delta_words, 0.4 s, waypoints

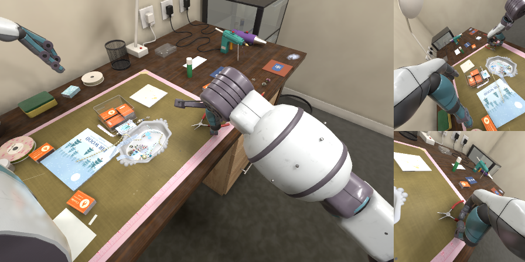R 56 476 444, 0 100 0, 16 0 99, 0, tips 24 46 133, 27 68 136, 9 54 84. L -390 266 400, 0 100 0, -61 0 -79, 119, tips 21 14 152, 30 -130 154, 6 -130 154. Camera 476, 0 74 67, 100 0 0

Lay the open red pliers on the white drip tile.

R up 6 open 1t501508496i502492496m500501496 L right 0
